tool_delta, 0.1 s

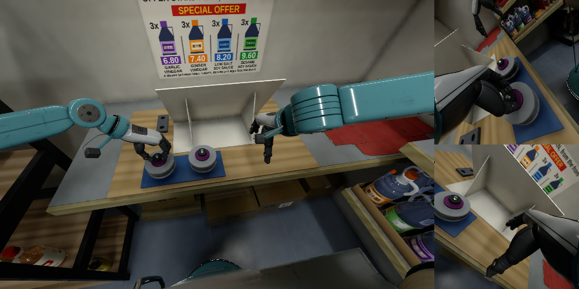R 129 353 312, 0 100 0, -16 0 99, 96, tips 15 -12 123, 24 105 125, 6 106 125. L -200 422 314, 0 100 -1, -95 0 -32, 25, tips 15 -27 124, 23 -66 125, 6 -67 125. Base. Camera 526, 0 75 66, 100 0 0

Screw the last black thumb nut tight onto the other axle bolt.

R500500500t500500501i500500500m500500500 L499500500500499549485t499487497i499507498m501507498 B500500500
